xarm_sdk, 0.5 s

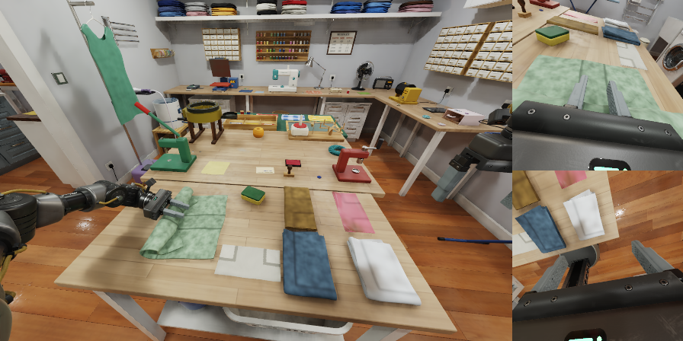R 452 -360 330, 0 0 -100, 0 -100 0, 110. L 548 364 57, 4 -96 -28, -100 -4 -1, 34. Base. Camera 135 12 569, 81 14 -57, 17 -99 0
right.set_servo_cartesian([451.9, -360.2, 330.4, -179.9, -0.1, 0.0])
right.set_gripper_position(850)
left.set_servo_cartesian([548.4, 364.4, 57.3, -177.3, -73.7, -90.5])
left.set_gripper_position(261)
base.move(0.0, 0.0, 0.0)

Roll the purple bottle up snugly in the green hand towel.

right.set_servo_cartesian([453.4, -358.0, 331.0, -180.0, 0.0, 0.0])
left.set_servo_cartesian([544.0, 419.1, 91.0, -179.9, -74.0, -87.7])
left.set_gripper_position(393)
base.move(-0.1, 0.0, 0.0)
